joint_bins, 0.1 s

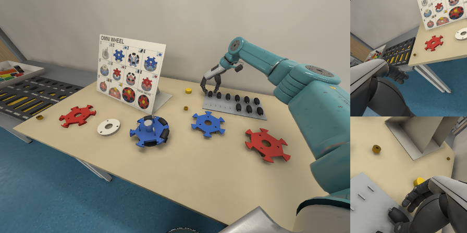R joints 103 49 -81 47 107 -78 -55, 641 -423 39, -9 -11 -99, 63 77 -14, 31, tips 15 24 124, 23 70 126, 6 70 126. L joints -60 82 134 120 105 -108 26, 331 437 268, 0 0 -100, -100 0 0, 96, tips 15 12 123, 21 -106 124, 4 -106 125. Torso joints 178. Base. Head -23 44. Camera 202 -32 383, 66 -27 -70, -38 -92 0

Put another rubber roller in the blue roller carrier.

126 129 128 129 128 129 127 82 128 128 128 128 128 128 128 128 128 128 128 128 128 128 128 128 255 128 128 128 128 128 128 128 128 128 128 128 128 128 128 128
